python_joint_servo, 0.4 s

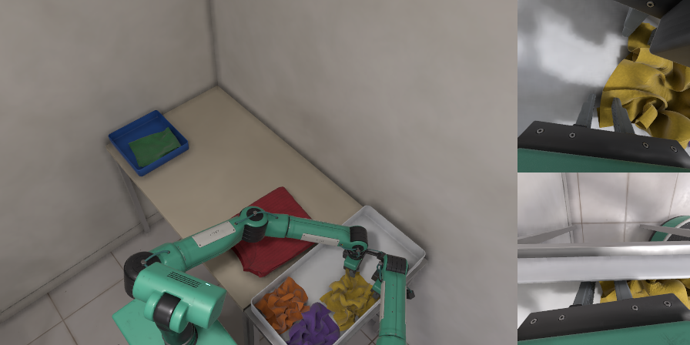R joints 71 22 -76 60 -107 88 117, 733 -176 23, -4 1 -100, -98 -17 4, 29. L joints 76 -1 -89 45 -95 74 153, 731 -61 21, 1 -16 -99, -95 -30 3, 28. Torso joints 645. Base. Camera -4 -367 1543, 39 47 -79, 76 -64 0
right.servo_j([1.232, 0.386, -1.325, 1.053, -1.872, 1.533, 2.035])
right.gripper.move(0.029)
left.servo_j([1.330, -0.012, -1.548, 0.793, -1.664, 1.293, 2.678])
left.gripper.move(0.028)
torso.move(0.645)
base.move(0.000, 0.000, 0.000)

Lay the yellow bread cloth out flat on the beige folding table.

right.servo_j([1.227, 0.385, -1.327, 1.052, -1.874, 1.528, 2.034])
left.servo_j([1.325, -0.018, -1.549, 0.782, -1.665, 1.289, 2.673])
